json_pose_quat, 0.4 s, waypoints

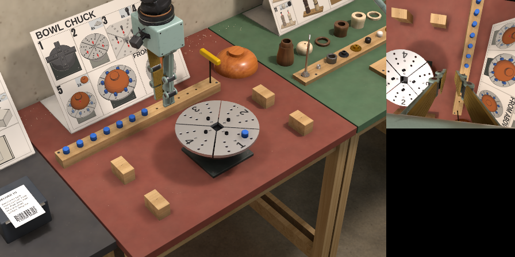R 732 423 127, -2 -1 -100, 99 17 -2, 29. Camera -531 977 1192, 67 -34 -65, -47 -88 -3
{"arm": {"position": [0.732, 0.423, 0.127], "rotation": [0.005, -0.644, -0.765, 0.012], "gripper": 0.029}}

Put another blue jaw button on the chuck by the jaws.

{"arm": {"position": [0.790, 0.456, 0.084], "rotation": [-0.003, -0.647, -0.762, -0.005]}}
